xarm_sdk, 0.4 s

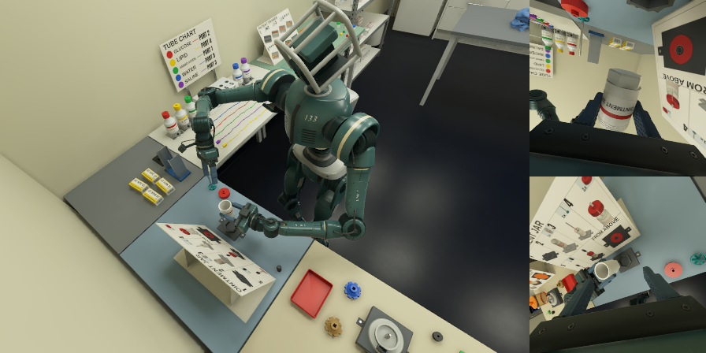R 498 -109 288, 30 35 -89, -3 -93 -38, 86. L 511 -13 169, 41 -91 -3, 91 41 0, 51. Base. Camera 664 555 1060, -33 -53 -78, -78 62 -8
right.set_servo_cartesian([498.0, -108.6, 288.3, -157.0, -15.3, -8.2])
right.set_gripper_position(665)
left.set_servo_cartesian([510.9, -13.1, 169.3, 178.6, 88.0, 112.7])
left.set_gripper_position(394)
base.move(0.0, 0.0, 0.0)

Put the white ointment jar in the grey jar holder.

right.set_servo_cartesian([445.1, -61.2, 226.6, -177.0, -32.0, 17.8])
left.set_servo_cartesian([511.0, -13.0, 169.3, 178.6, 88.0, 112.7])
left.set_gripper_position(317)
base.move(0.2, 0.0, 0.0)
